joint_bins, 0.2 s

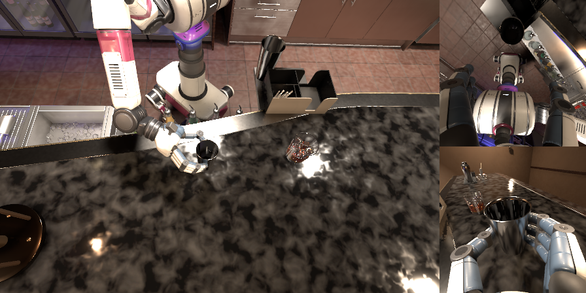R joints 155 26 -37 103 100 -60 -54, 601 -488 134, 92 32 -25, 34 -94 7, 48, tips 0 -37 145, 23 30 146, 0 29 146, -23 29 146. L joints 148 2 84 57 142 115 -25, 389 -21 366, 0 0 -100, 0 -100 0, 126, tips 0 76 145, 23 -74 147, 0 -74 147, -23 -74 147. Torso joints 246. Camera 760 -663 744, -23 34 -91, 74 67 7

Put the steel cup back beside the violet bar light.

134 126 103 140 125 109 129 68 128 128 128 128 128 128 128 128 128 128 128 128 128 128 128 127 128 129 127 255 128 128 128 128 128 128 128 128 128 128 128 128 127
